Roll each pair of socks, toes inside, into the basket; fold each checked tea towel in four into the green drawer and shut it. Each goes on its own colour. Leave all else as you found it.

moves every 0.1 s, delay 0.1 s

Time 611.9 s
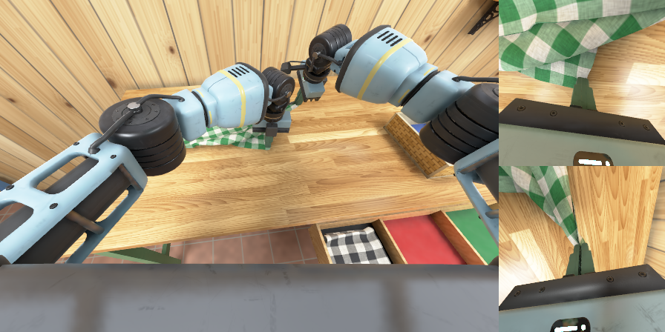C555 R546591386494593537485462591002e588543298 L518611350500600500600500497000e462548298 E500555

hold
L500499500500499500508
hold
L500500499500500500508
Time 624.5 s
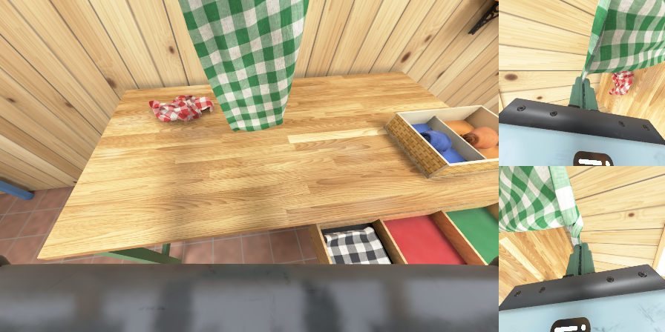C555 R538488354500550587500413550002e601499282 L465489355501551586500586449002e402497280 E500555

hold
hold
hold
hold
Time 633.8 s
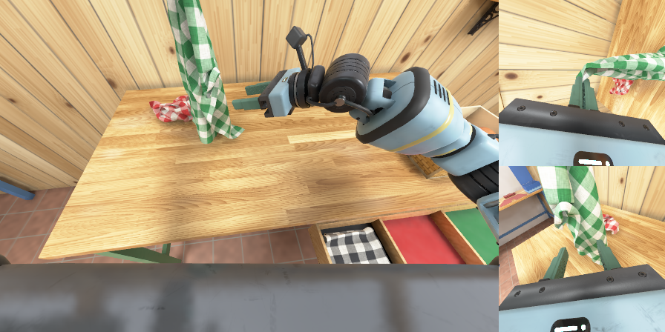C555 R496559343416537539542500591052e608560287 L464490356500550587500587450002e401498280 E500555

R493504508501485502500
R490504506501485502497
R484505504501485502500
R480506502501486502496
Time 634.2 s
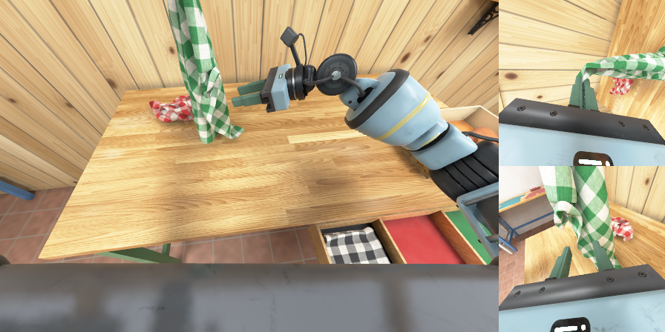C555 R493561346408534520521500598040e603562289 L464490356500550587500587450002e401498280 E500555

R477505501501487502500
R477504501500488502500
R485502501500492502500
hold
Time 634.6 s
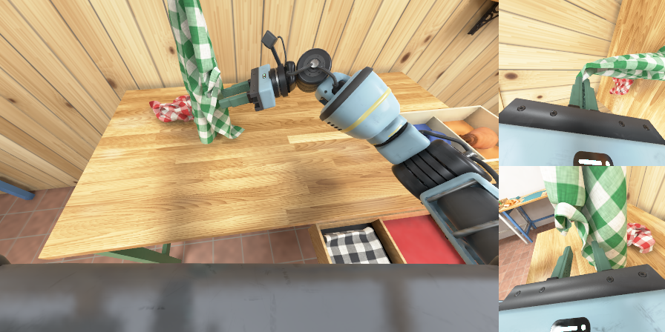C555 R483563347405531502502500600036e590566293 L464490356500550586500586450002e401498280 E500555

R500500500
hold
hold
hold
hold
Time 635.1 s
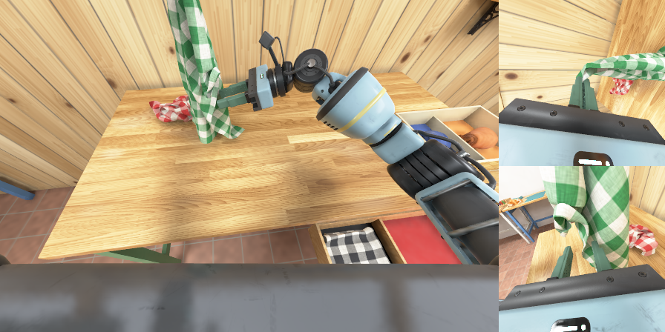C555 R483563347405531501501500600036e588567294 L464490356500550587500587450002e401498280 E500555

hold
hold
hold
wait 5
R494501497500500499495
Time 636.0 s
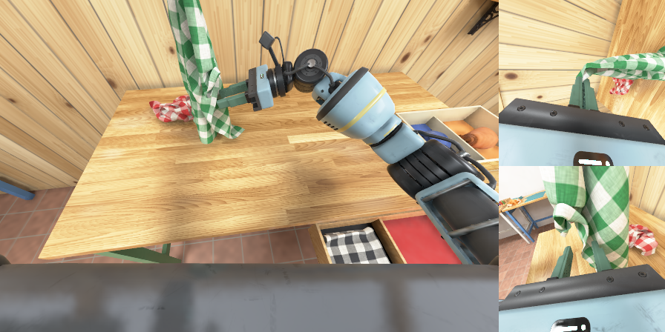C555 R483563347405531501501500600036e588567294 L464490356500550587500587450002e401498280 E500555

R488502494
R485502494
R485503496500500500495
R488504499
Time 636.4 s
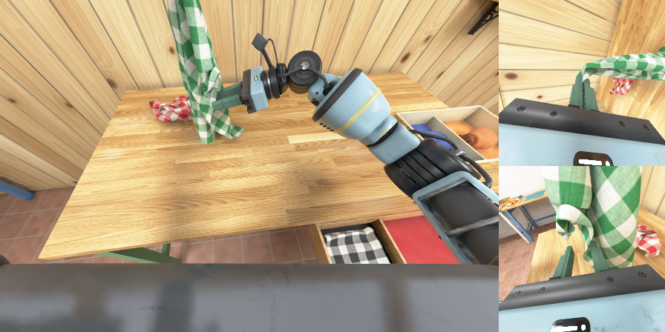C555 R479564345405531501501500600031e586567294 L464490356500550587500587450002e401498280 E500555

R491504500500500500493
R495502501
R498500502500500500494
hold
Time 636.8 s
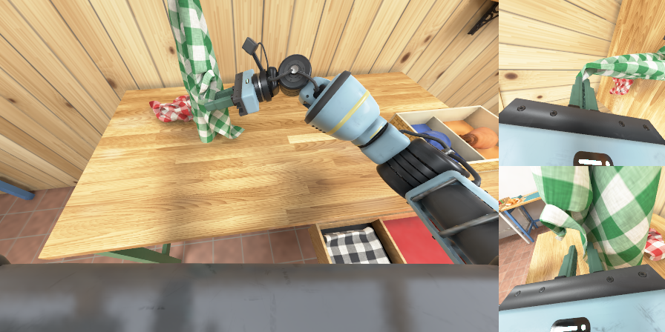C555 R474565345405531501501500600019e583567295 L464490356500550587500587450002e401498280 E500555

R500500501500500500495
hold
R500500501500500500495
R500500502
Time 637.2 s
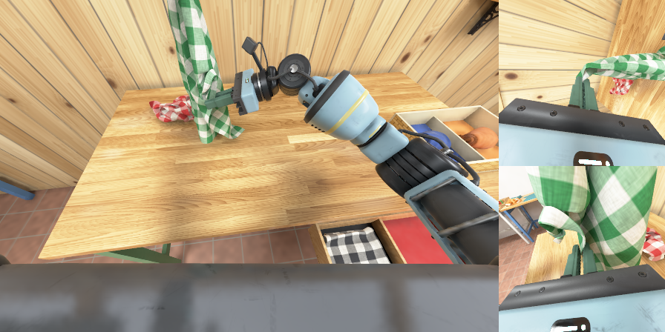C555 R474565345405531501501500600007e582567295 L464490356500550587500587450002e401498280 E500555

hold
hold
hold
hold
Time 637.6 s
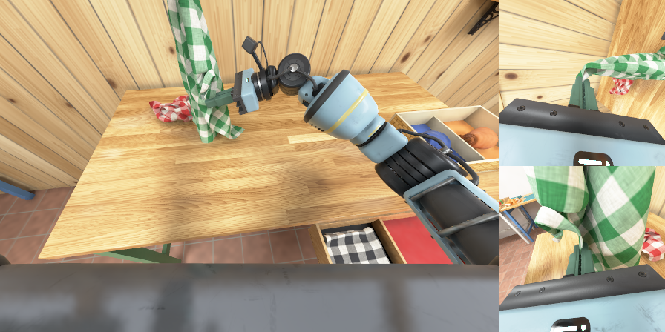C555 R474565346405531501501500600002e582567295 L464490356500550587500587450002e401498280 E500555

hold
hold
hold
hold
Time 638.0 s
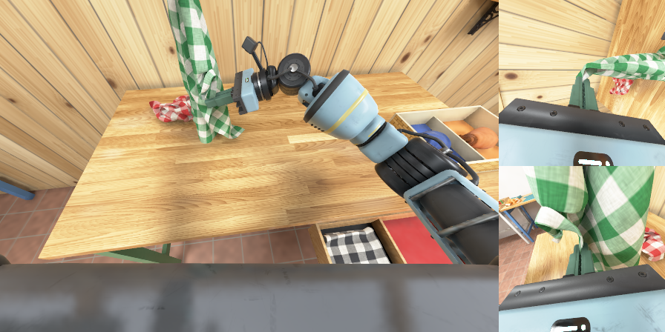C555 R474565346405531501501500600002e582567295 L464490356500550587500587450002e401498280 E500555

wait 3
R501500500
R502502501
R504503501
R505504500
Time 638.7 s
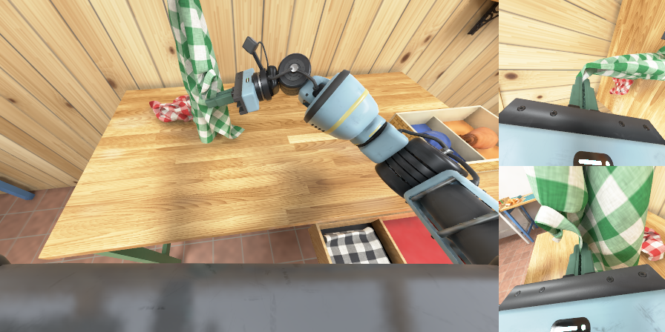C555 R475565346405531501501500600002e582567295 L464490356500550587500587450002e401498280 E500555

R505504499
R505504500
R505504500
R504505500
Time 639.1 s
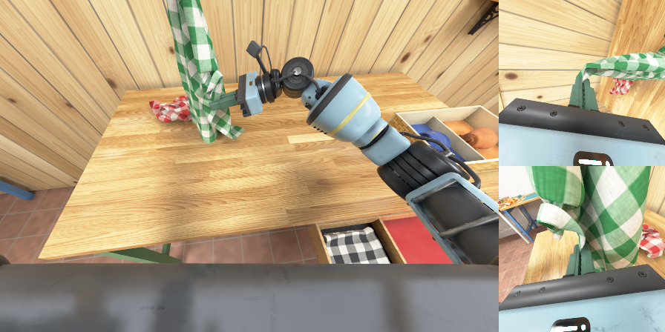C555 R477567346405531501501500600002e584568294 L464490356500550587500587450002e401498280 E500555

R504505500
R503504500
R503503499
R504503499
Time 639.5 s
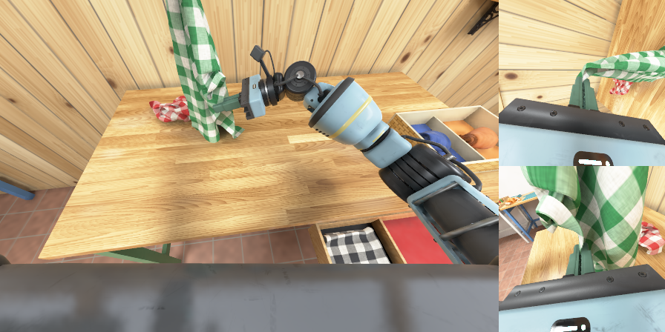C555 R479569346405531501501500600002e585569294 L464490356500550587500587450002e401498280 E500555

R504504500
R504505501
R505505501
R505504500
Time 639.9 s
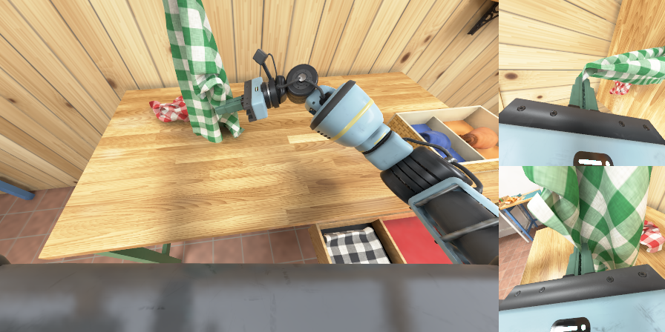C555 R480571346405531501501500600002e586570293 L464490356500550587500587450002e401498280 E500555

R504504499
R503504499
R503504500
R504504500
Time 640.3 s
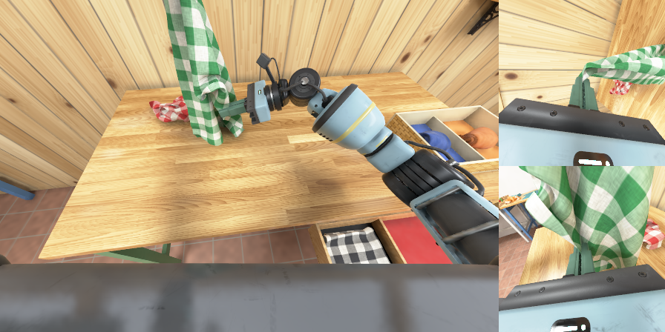C555 R482572346405531501501500600002e587572292 L464490356500550587500587450002e401498280 E500555

R505504500
R505504500
R504504500
R504505500
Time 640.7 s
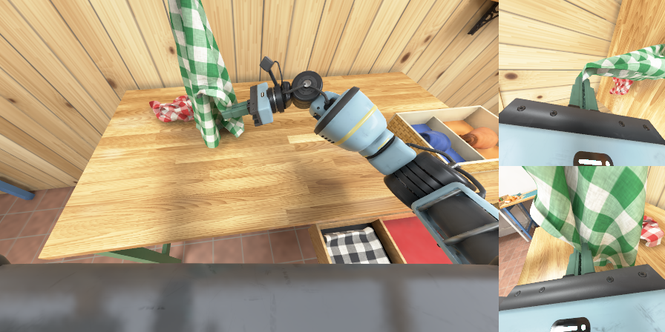C555 R484574346405531501501500600002e589573291 L464490356500550586500586450002e401498280 E500555

R504505500
R504504500
hold
hold
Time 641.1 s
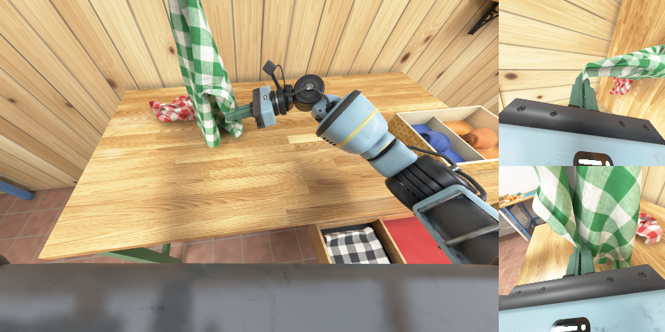C555 R486576346405531501501500600002e590574290 L464490356500550586500586450002e401498280 E500555

hold
hold
R500501500
hold
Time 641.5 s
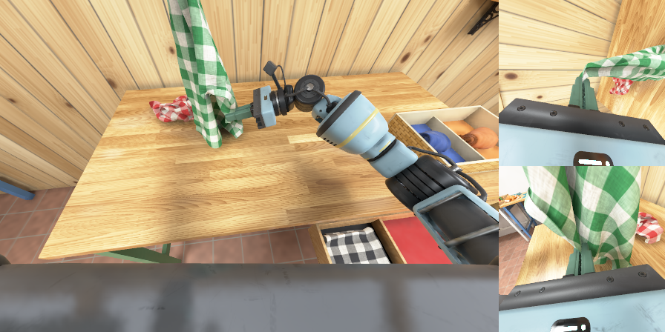C555 R486576346405531501501500600002e590574290 L464490356500550586500586450002e401498280 E500555

hold
hold
hold
hold
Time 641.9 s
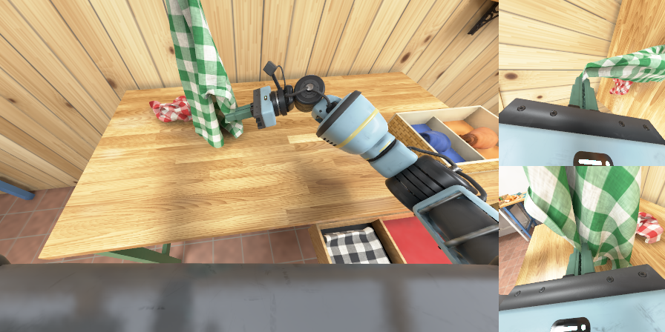C555 R486576346405531501501500600002e590574290 L464490356500550586500586450002e401498280 E500555

hold
hold
hold
hold
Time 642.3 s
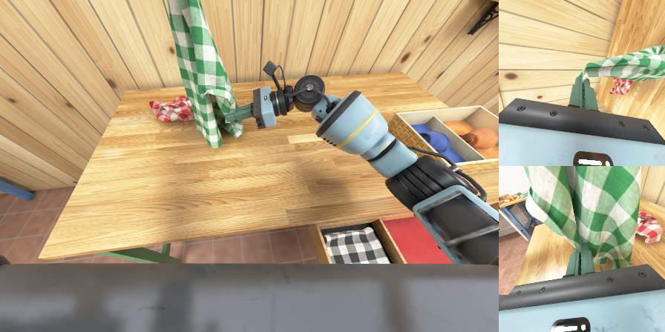C555 R486576346405531501501500600002e590574290 L464490356500550586500586450002e401498280 E500555

hold
hold
R510499500
R520498501
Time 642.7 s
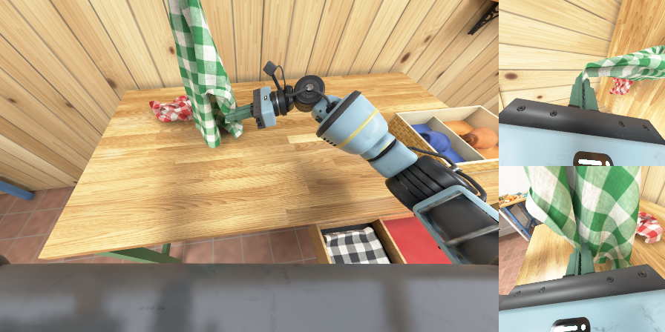C555 R486576346405531501501500600002e590574290 L464490356500550586500586450002e401498280 E500555

R524498502
R523498503
R524497503
R523495503500501500500
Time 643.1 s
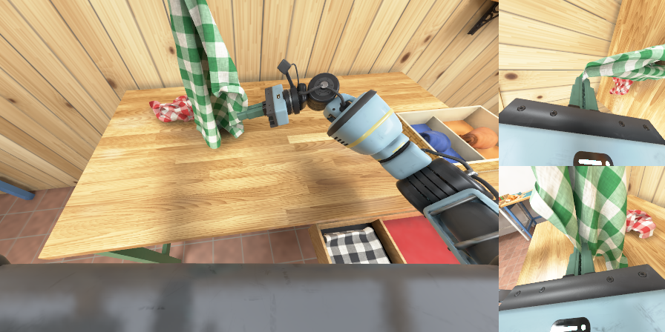C555 R495575347405531501501500600002e595574288 L464490356500550586500586450002e401498280 E500555

R522492503
R522491502
R521489502500501500500
R521487503
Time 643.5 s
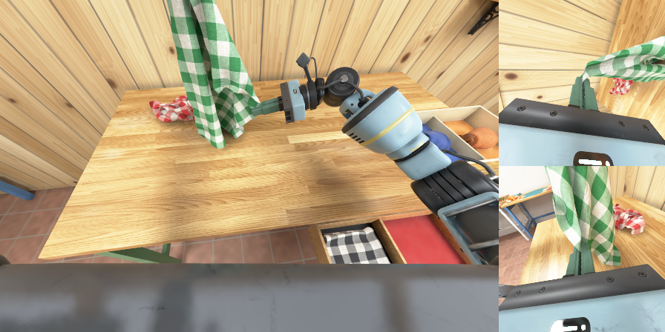C555 R505572348405531502502500600002e601572286 L464490356500550586500586450002e401498280 E500555

R521487502e514491497
R522489501500501500500
R522488501
R522486501500501500500
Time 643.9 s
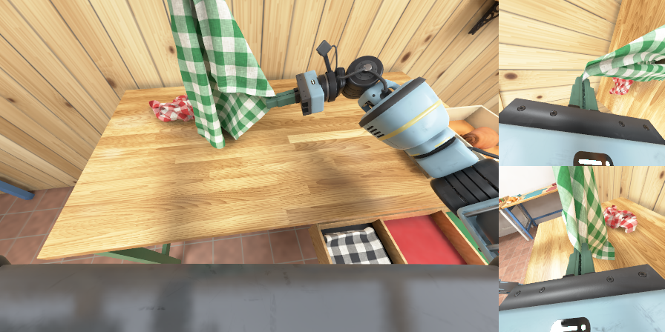C555 R514566348405531504504500600002e607568284 L464490356500550586500586450002e402497279 E500555

R520485502
R517483502500502500500
R516482502500502499500
R516482503500502499500
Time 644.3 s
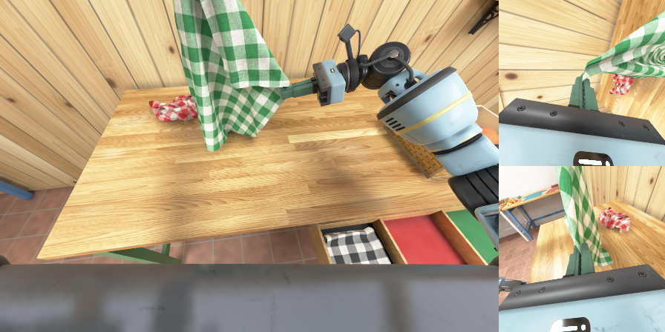C555 R523560349405531506506500600002e612565282 L464489356500550587500587450002e402497279 E500555

R516482504500502499500
R516482504499502499500
R517482503499502499500
R517482502500502499500
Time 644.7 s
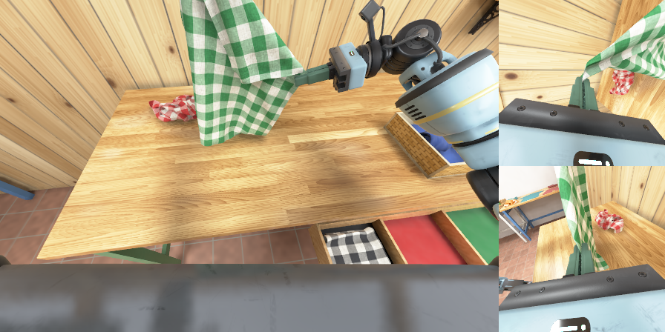C555 R530552351406533508509500600002e615561282 L464489356500550587500587450002e401497279 E500555

R517482502500502499500
R515484502500502499500
R510490502
hold
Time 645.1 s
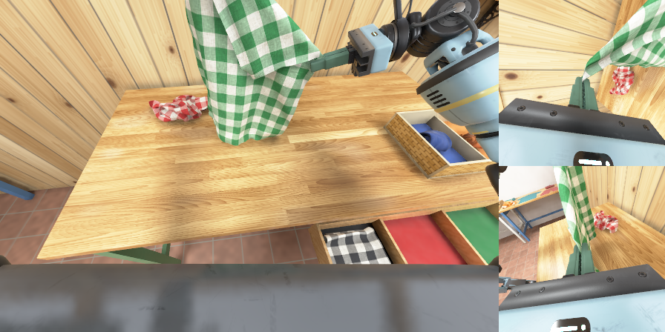C555 R537544352407534511511500599002e617556281 L464489356500550587500587450002e401497279 E500555

hold
hold
hold
hold
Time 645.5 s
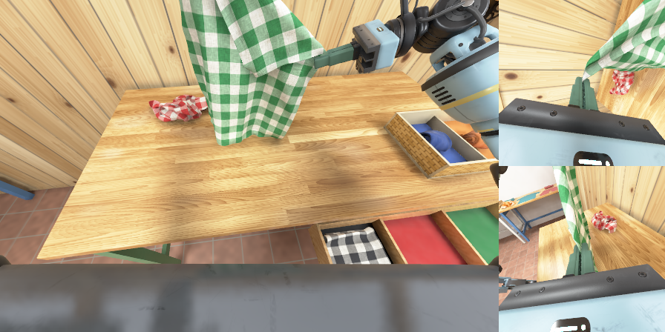C555 R538543352407534511512500599002e617556281 L464489356500550586500586450002e402497279 E500555

hold
hold
hold
hold
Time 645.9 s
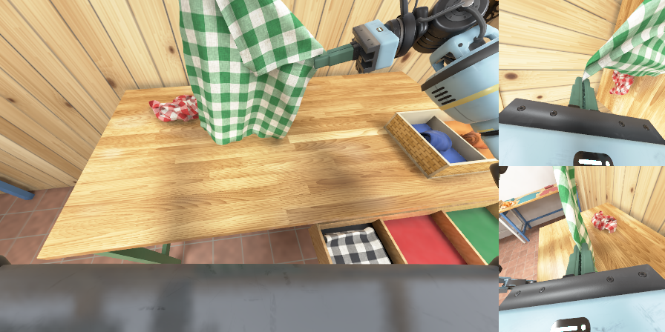C555 R538543352407534511512500599002e617556281 L464489356500550586500586450002e402497279 E500555

hold
hold
B495500501
B486499503
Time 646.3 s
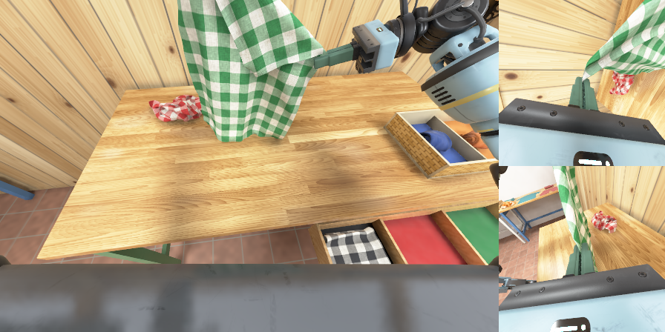C555 R538543352407534511512500599002e617556281 L464489356500550587500587450002e402497279 E500555

B475498506
B465497508
B456496510
B448495512
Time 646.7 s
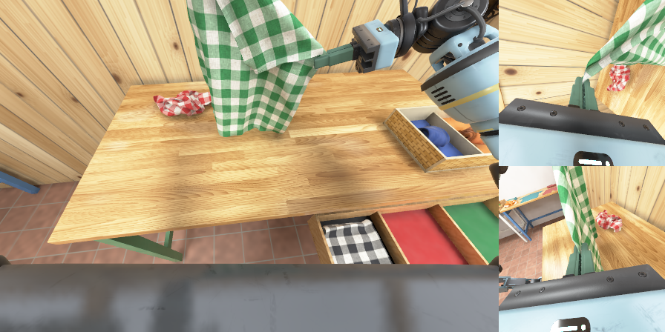C555 R538543352407534511512500599002e617556281 L464490356500550586500586450002e402497279 E500555

B442494513
B437494514
B434494515
B434494515
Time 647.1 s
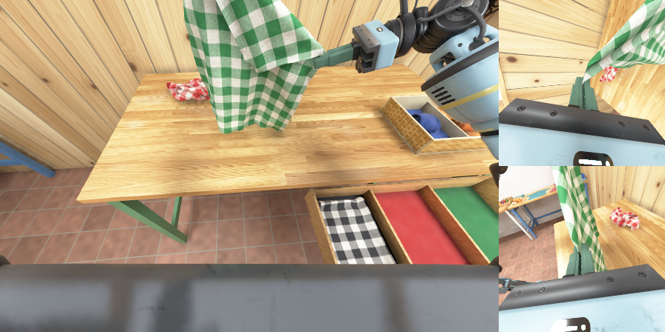C555 R538543352407534511512500599002e617556281 L464490356500550586500586450002e402497279 E500555

B434493515
B436493515
B440494514
B446495512
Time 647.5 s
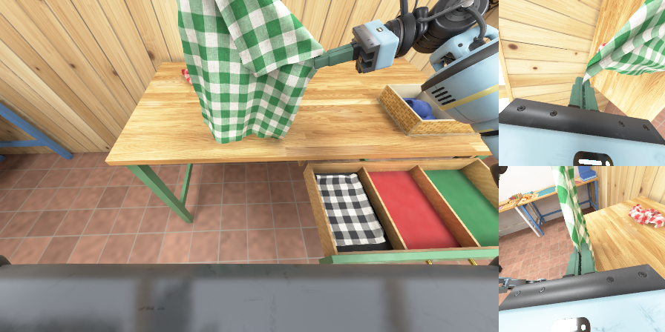C555 R538543352407534511512500599002e617556281 L464489356500550587500587450002e402497280 E500555

B453496511
B462497509
B472498507
B482498504
